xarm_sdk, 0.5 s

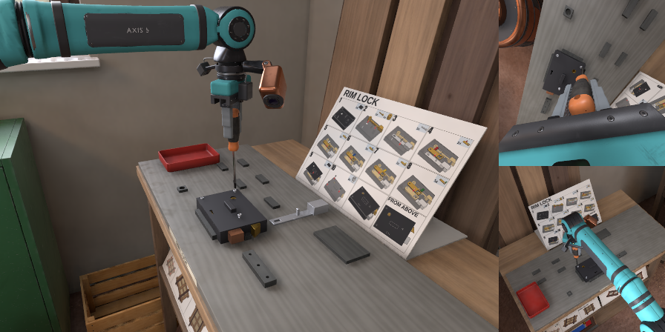R 749 42 212, 0 0 -100, 74 67 0, 33. Camera 464 -708 478, 37 84 -41, 92 -40 0
arm.set_servo_cartesian([749.3, 42.2, 211.9, 179.9, 0.1, 131.9])
arm.set_gripper_position(253)

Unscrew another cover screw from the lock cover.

arm.set_servo_cartesian([752.1, 42.2, 212.4, 180.2, -0.1, 80.5])
arm.set_gripper_position(179)
